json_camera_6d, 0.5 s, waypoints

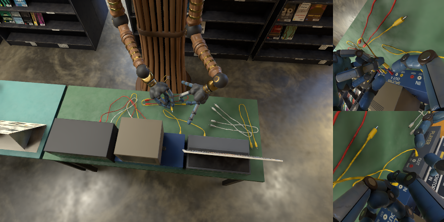R 27 -36 1305, 60 71 36, -16 55 -82, 0, tips 0 16 153, 10 -1 178, 0 -24 111, -11 -1 179. L 111 -54 1270, -65 39 66, 76 24 61, 25, tips 0 23 163, 146 0 157, 0 -22 163, -146 0 157. Base. Camera 2061, -3 -41 -91
{"right": {"position": [0.027, -0.036, 1.305], "rotation": [0.786, -0.431, -0.443, -0.160, 0.551, -0.819], "gripper": 0.000, "thumb": [0.000, 0.016, 0.153], "index": [0.010, -0.001, 0.178], "middle": [0.000, -0.024, 0.111], "ring": [-0.011, -0.001, 0.179]}, "left": {"position": [0.111, -0.054, 1.270], "rotation": [-0.081, -0.890, 0.448, 0.758, 0.237, 0.607], "gripper": 0.025, "thumb": [0.000, 0.023, 0.163], "index": [0.146, 0.000, 0.157], "middle": [0.000, -0.022, 0.163], "ring": [-0.146, 0.000, 0.157]}, "base": [0.000, 0.000, 0.000]}

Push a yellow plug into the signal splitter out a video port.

{"right": {"position": [0.003, -0.006, 1.295], "rotation": [0.942, -0.191, -0.277, -0.135, 0.539, -0.831], "gripper": 0.000, "thumb": [0.000, 0.019, 0.151], "index": [-0.006, -0.001, 0.169], "middle": [0.000, -0.026, 0.113], "ring": [0.005, 0.000, 0.169]}, "left": {"position": [0.112, -0.051, 1.268], "rotation": [0.122, -0.942, 0.312, 0.795, 0.281, 0.537], "gripper": 0.025, "thumb": [0.000, 0.022, 0.163], "index": [0.146, 0.000, 0.158], "middle": [0.000, -0.023, 0.162], "ring": [-0.146, 0.000, 0.157]}, "base": [0.000, 0.000, 0.000]}
